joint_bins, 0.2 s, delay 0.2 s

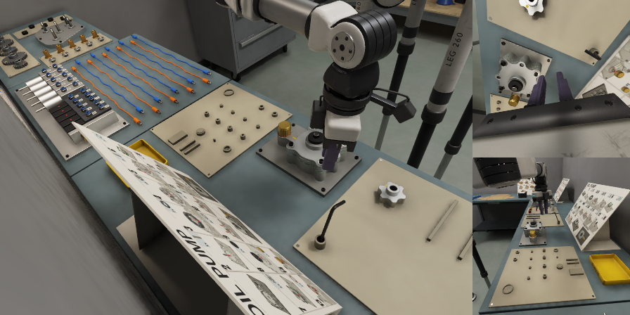R joints 22 99 -87 114 -84 93 -46, 620 244 108, 8 -7 -99, 68 74 0, 22. Torso joints 574. Base. Camera 923 521 527, -28 -65 -71, -85 51 -13

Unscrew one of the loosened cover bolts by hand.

133 127 127 133 129 125 154 52 128 128 128 128
